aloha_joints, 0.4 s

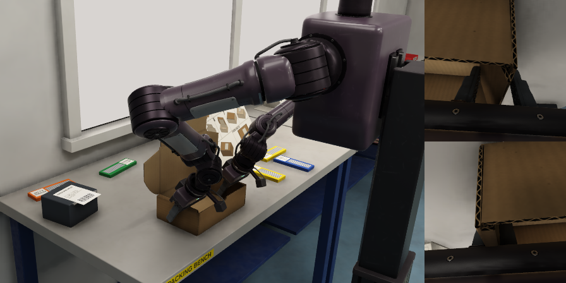R joints 46 44 -95 104 -25 -59 119, 439 -137 23, 50 -5 -86, 9 100 0, 9. L joints 70 32 -120 102 -29 -51 137, 455 94 38, 53 -4 -85, 8 100 0, 41. Torso joints 900. Base. Camera -269 1089 737, 49 -79 -36, -84 -54 4
[1.229, 0.564, -2.096, 1.786, -0.506, -0.890, 2.391, 0.37, 0.805, 0.767, -1.650, 1.808, -0.440, -1.030, 2.076, 0.08, 0.900, 0.000, 0.000, 0.000]

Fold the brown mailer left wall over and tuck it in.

[1.226, 0.561, -2.089, 1.778, -0.520, -0.889, 2.395, 0.01, 0.824, 0.758, -1.721, 1.790, -0.331, -1.034, 2.036, 0.00, 0.899, 0.000, 0.000, 0.000]
